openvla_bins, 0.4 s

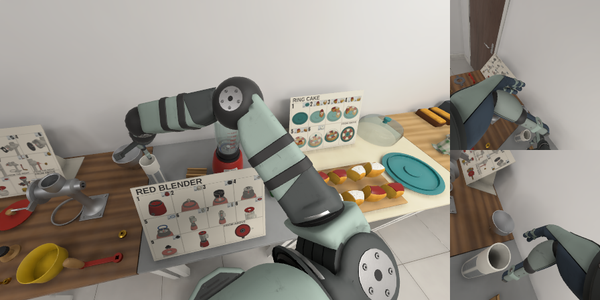R -302 -5 612, -7 60 80, -65 -64 42, 78, tips 13 -6 105, 20 85 106, 5 84 106, -8 34 55. L -439 -126 130, 41 -42 81, 90 2 -44, 81, tips 13 10 103, 18 -89 104, 3 -89 105, -11 -90 102. Base. Head -28 49. Camera 709, 0 -66 -75

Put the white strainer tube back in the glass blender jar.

124 135 134 116 134 119 245 128 128 128 128 128 128 128 128 128 128 128 128 128 128 128 128 128 128 255 128 128 128 128 128 128 128 128 128 128 128 128 128 128 128 128 128
